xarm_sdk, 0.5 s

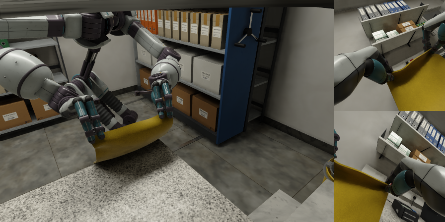R 389 -841 1007, 61 -61 -51, 37 -36 86, 0, tips 22 46 154, 31 64 155, 4 66 156. L 546 -685 996, 30 -83 -47, -17 44 -88, 0, tips 22 -46 155, 32 -63 155, 6 -66 156. Camera 670 -1273 1339, -17 86 -48, 98 18 -3
right.set_servo_cartesian([388.7, -841.0, 1006.7, 120.8, 0.2, 45.2])
right.set_gripper_position(0)
right.move_thumb(21.5, 45.6, 153.7)
right.move_index(31.0, 64.1, 155.4)
right.move_middle(4.5, 66.5, 156.0)
left.set_servo_cartesian([545.7, -685.2, 995.7, -118.3, -0.1, -159.8])
left.set_gripper_position(0)
left.move_thumb(22.4, -45.9, 154.5)
left.move_index(31.8, -62.8, 155.1)
left.move_middle(6.2, -66.3, 156.2)

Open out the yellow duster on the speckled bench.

right.set_servo_cartesian([389.8, -841.7, 1004.5, 120.9, 0.2, 45.1])
right.move_thumb(25.3, 78.0, 140.4)
right.move_index(28.0, 40.4, 145.0)
right.move_middle(6.4, 53.0, 149.1)
left.set_servo_cartesian([547.2, -685.1, 994.3, -118.3, -0.1, -159.7])
left.move_thumb(25.6, -82.1, 139.6)
left.move_index(27.8, -40.3, 145.0)
left.move_middle(6.5, -52.5, 149.5)
